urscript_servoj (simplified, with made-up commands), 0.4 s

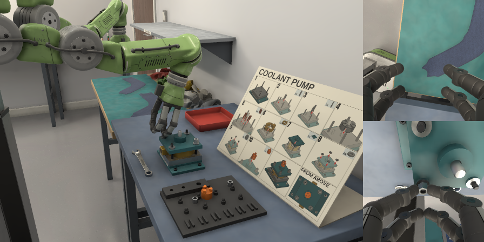R joints -23 -1 67 24 127 145 -136, 421 -29 97, -36 -8 -93, 21 -98 0, 9, tips 19 -13 146, 18 12 146, -18 8 144, -18 -7 144. L joints 59 -11 65 59 120 148 -97, 296 561 170, 0 0 -100, 92 39 0, 55, tips 19 35 146, 18 -36 146, -18 -35 147, -18 35 146. Torso joints 846. Base. Camera 369 -899 481, 13 92 -38, 99 -14 -1
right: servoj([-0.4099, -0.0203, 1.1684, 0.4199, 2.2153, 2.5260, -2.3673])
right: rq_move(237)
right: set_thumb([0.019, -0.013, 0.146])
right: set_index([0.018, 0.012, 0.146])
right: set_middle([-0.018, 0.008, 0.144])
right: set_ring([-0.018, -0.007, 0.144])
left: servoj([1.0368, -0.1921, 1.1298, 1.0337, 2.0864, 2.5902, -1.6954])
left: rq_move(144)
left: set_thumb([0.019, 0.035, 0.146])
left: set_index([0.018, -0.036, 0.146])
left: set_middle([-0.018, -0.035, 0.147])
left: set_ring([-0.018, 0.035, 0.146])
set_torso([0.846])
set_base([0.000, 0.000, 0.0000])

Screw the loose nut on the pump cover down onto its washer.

right: servoj([-0.2812, -0.1424, 0.9628, 0.9117, 2.4883, 2.5093, -1.4986])
right: rq_move(255)
right: set_thumb([0.019, 0.004, 0.137])
right: set_index([0.018, -0.013, 0.134])
right: set_middle([-0.018, -0.010, 0.135])
right: set_ring([-0.018, 0.011, 0.135])
left: servoj([1.0376, -0.1910, 1.1289, 1.0331, 2.0871, 2.5895, -1.6957])
set_base([0.000, 0.000, -0.0001])
